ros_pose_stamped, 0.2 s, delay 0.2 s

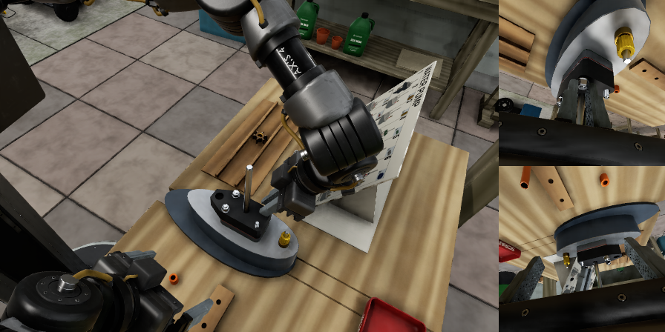R 466 -8 992, 17 56 -81, -96 29 0, 110. L 551 200 946, -47 -8 -88, 16 -99 0, 12. Base. Camera 602 -128 1468, -18 61 -77, 94 34 5
right_pose: {position: {x: 0.4659, y: -0.0076, z: 0.9919}, orientation: {x: -0.566, y: 0.764, z: 0.183, w: 0.250}}
right_gripper: {position: 0.1096}
left_pose: {position: {x: 0.5513, y: 0.1996, z: 0.9460}, orientation: {x: 0.966, y: 0.079, z: -0.243, w: 0.019}}
left_gripper: {position: 0.0121}
base: {forward: 0.0000, left: 0.0000, turn_left: 0.000}

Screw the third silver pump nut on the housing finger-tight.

right_pose: {position: {x: 0.4658, y: -0.0071, z: 0.9918}, orientation: {x: -0.566, y: 0.764, z: 0.183, w: 0.250}}
left_pose: {position: {x: 0.5519, y: 0.1994, z: 0.9459}, orientation: {x: 0.967, y: -0.083, z: -0.241, w: -0.018}}
left_gripper: {position: 0.0001}
